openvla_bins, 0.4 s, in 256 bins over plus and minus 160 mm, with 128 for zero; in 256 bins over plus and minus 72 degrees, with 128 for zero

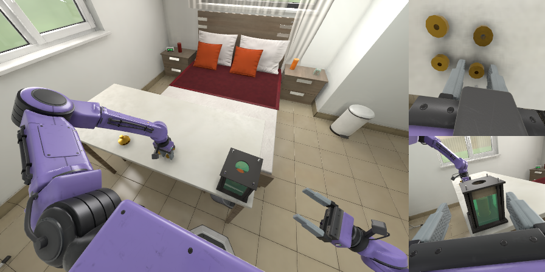R 330 227 460, -77 -51 37, 63 -60 49, 94. L -204 109 779, 0 63 77, 93 28 -23, 40. Base. Camera 689, 0 -63 -77

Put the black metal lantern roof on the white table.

128 128 128 128 128 128 255 131 104 94 128 128 128 120 128 128 128
